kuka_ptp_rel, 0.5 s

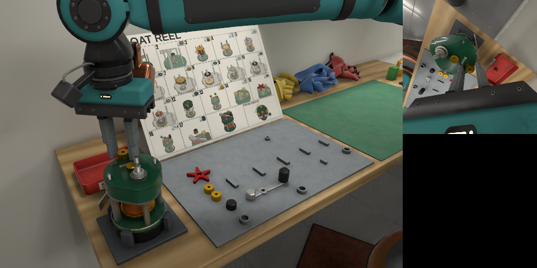R joints -21 23 70 0 87 105, 833 292 136, 0 0 -100, 99 11 0, 26. Camera 579 667 409, 26 -83 -49, -96 -29 -2

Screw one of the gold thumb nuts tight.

PTP_REL {A1 -0.02, A2 0.14, A3 -0.27, A4 0.02, A5 0.36, A6 -57.71}
